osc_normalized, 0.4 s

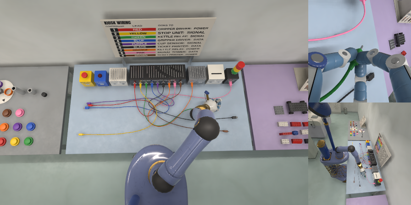R 497 -386 99, 43 -73 -53, -62 -66 42, 3, tips 0 -12 145, 3 1 141, -11 8 145. Base. Camera 189 39 1264, 26 0 -97, -3 -100 0

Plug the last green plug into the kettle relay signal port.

[0.191, 0.223, -0.021, -0.038, -0.043, 0.609, 1.00, 0.000, 0.000, 0.000, 0.000, 0.000, 0.000, 0.000, 0.000, 0.000, 0.000, 0.000, 0.000]
